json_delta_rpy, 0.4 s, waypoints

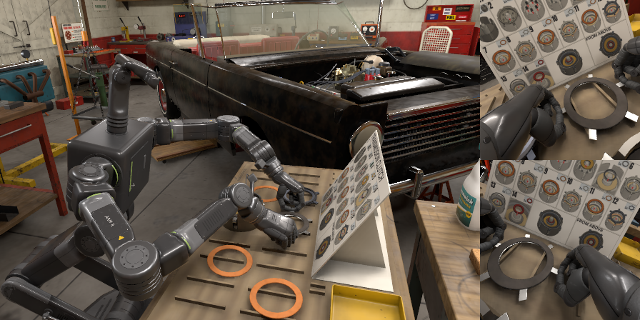R 608 -163 15, 14 30 -95, 98 -19 8, 0, tips 17 40 106, 19 50 107, 7 44 69, -10 41 61, -21 40 55. L 634 -9 16, 2 -31 -95, -98 18 -8, 0, tips 17 -40 106, 19 -50 107, 7 -44 68, -10 -41 60, -21 -41 55. Base. Camera 589 -1014 642, -11 91 -40, 99 11 -3

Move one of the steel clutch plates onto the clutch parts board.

{"right": {"position": {"x": -1.1, "y": -1.6, "z": -0.6}, "rotation": {"roll": -0.1, "pitch": 0.0, "yaw": 0.0}, "thumb": {"thumb_x": 0.4, "thumb_y": 1.8, "thumb_z": -0.7}, "index": {"index_x": 0.6, "index_y": -0.8, "index_z": -0.8}, "middle": {"middle_x": 0.0, "middle_y": 0.0, "middle_z": -0.1}, "ring": {"ring_x": -0.1, "ring_y": 0.1, "ring_z": 0.5}, "little": {"little_x": 0.1, "little_y": 0.0, "little_z": 0.0}}, "left": {"position": {"x": -0.2, "y": 1.6, "z": -1.4}, "rotation": {"roll": -0.1, "pitch": 0.2, "yaw": 0.0}, "thumb": {"thumb_x": 0.9, "thumb_y": -1.7, "thumb_z": -1.5}, "index": {"index_x": 0.1, "index_y": 1.4, "index_z": -1.1}, "middle": {"middle_x": -0.1, "middle_y": 0.0, "middle_z": 0.7}, "ring": {"ring_x": -0.8, "ring_y": 0.6, "ring_z": 0.5}, "little": {"little_x": 0.1, "little_y": 0.0, "little_z": 0.0}}, "base": {"forward": -0.3, "left": 0.0, "turn_left": 0.0}}
